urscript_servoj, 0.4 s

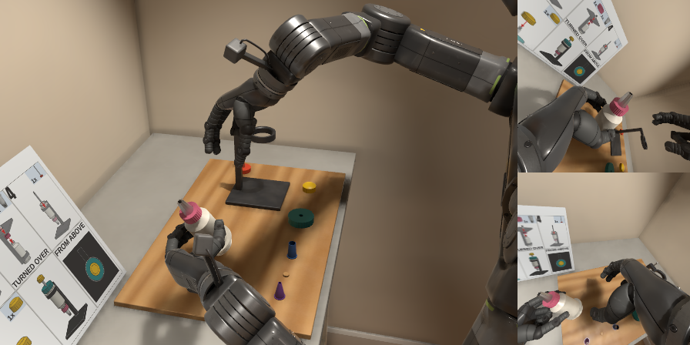R joints 111 6 -83 86 68 -94 116, 532 85 273, 9 35 -93, 86 -49 -10, 62, tips 15 8 124, 24 85 125, 7 86 125, -10 40 66, -22 39 59. L joints 19 25 4 111 72 -55 70, 534 177 176, 23 -97 3, -92 -21 32, 38, tips 15 -19 124, 24 -72 125, 7 -73 125, -10 -43 56, -22 -42 51. Torso joints 226. Base. Camera 154 815 700, 35 -80 -49, -92 -40 -1
servoj([1.9383, 0.1055, -1.4550, 1.5097, 1.1895, -1.6332, 2.0246]) # right
rq_move(90) # right
set_thumb([0.015, 0.008, 0.124]) # right
set_index([0.024, 0.085, 0.125]) # right
set_middle([0.007, 0.086, 0.125]) # right
set_ring([-0.010, 0.040, 0.066]) # right
set_little([-0.022, 0.039, 0.059]) # right
servoj([0.3335, 0.4314, 0.0707, 1.9403, 1.2565, -0.9597, 1.2290]) # left
rq_move(154) # left
set_thumb([0.015, -0.019, 0.124]) # left
set_index([0.024, -0.072, 0.125]) # left
set_middle([0.007, -0.073, 0.125]) # left
set_ring([-0.010, -0.043, 0.056]) # left
set_little([-0.022, -0.042, 0.051]) # left
set_torso([0.226])
set_base([0.000, 0.000, 0.0000])

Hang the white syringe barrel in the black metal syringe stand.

servoj([1.9011, 0.2127, -1.3990, 1.6273, 1.1492, -1.5548, 2.1104]) # right
set_little([-0.021, 0.039, 0.059]) # right
servoj([0.3391, 0.3937, 0.1269, 1.9118, 1.3124, -0.9698, 1.4137]) # left
rq_move(194) # left
set_thumb([0.018, -0.051, 0.115]) # left
set_index([0.022, -0.056, 0.121]) # left
set_middle([0.006, -0.057, 0.120]) # left
set_ring([-0.011, -0.042, 0.056]) # left
set_base([0.000, 0.000, -0.0003])
